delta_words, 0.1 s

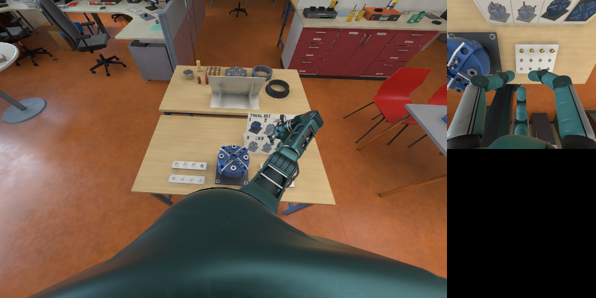R 287 670 440, 0 100 0, 83 0 -55, 29, tips 0 -23 152, 20 11 152, -20 11 152. Camera 960, 0 85 53, 100 0 0

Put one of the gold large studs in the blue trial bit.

R down 13 open 1t500500500i500500500m500500500
